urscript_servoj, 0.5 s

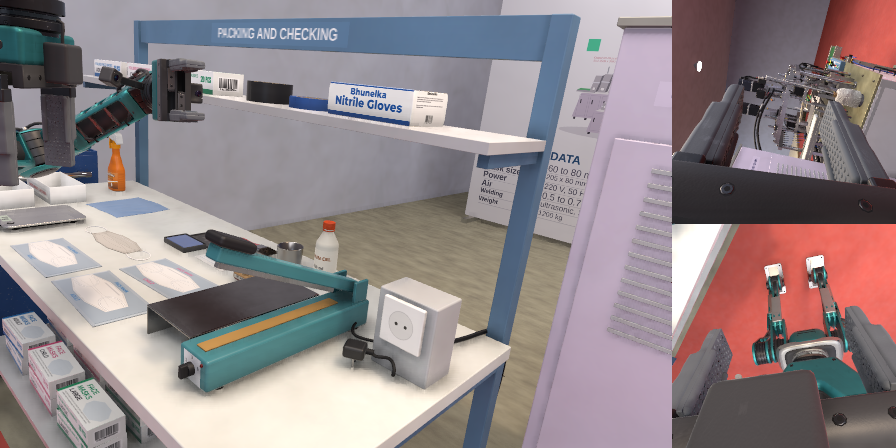R joints 116 8 -73 87 -63 110 -92, 345 26 378, 0 0 -100, 0 -100 0, 94. L joints 2 79 25 111 -28 43 -140, 435 289 451, 56 -83 8, 4 -8 -100, 62. Torso joints 230. Camera 622 -464 482, 6 96 -27, 99 -3 10
servoj([2.0308, 0.1328, -1.2741, 1.5209, -1.1040, 1.9162, -1.6011]) # right
rq_move(0) # right
servoj([0.0347, 1.3842, 0.4416, 1.9426, -0.4914, 0.7453, -2.4482]) # left
rq_move(87) # left
set_torso([0.230])

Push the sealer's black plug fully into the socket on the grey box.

servoj([2.0309, 0.1333, -1.2737, 1.5219, -1.1037, 1.9161, -1.6005]) # right
servoj([0.1292, 1.2133, 0.2366, 2.0413, -0.4415, 0.3492, -2.4996]) # left
